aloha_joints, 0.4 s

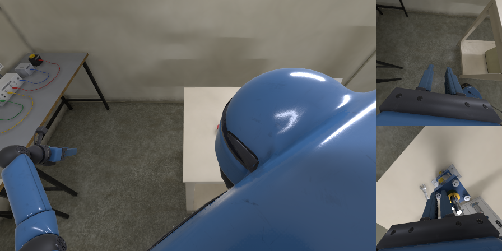R joints 97 43 54 0 -98 -21, 4 -804 166, 0 1 -100, 97 23 0, 12. L joints -10 40 60 26 -77 132, 722 11 207, 31 -48 -82, -84 -54 0, 30. Torso joints 842. Base. Head -48 52. Camera 80 -54 876, 41 -46 -79, -74 -67 0
[-0.171, 0.704, 1.051, 0.448, -1.339, 2.306, 0.32, 1.699, 0.759, 0.944, -0.001, -1.711, -0.361, 0.13, 0.842, 0.000, 0.000, 0.000, -0.839, 0.908]

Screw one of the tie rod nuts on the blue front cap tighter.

[-0.170, 0.706, 1.045, 0.449, -1.337, 2.304, 0.32, 1.697, 0.767, 0.932, 0.000, -1.698, -0.329, 0.24, 0.842, 0.000, 0.000, 0.000, -0.837, 0.908]
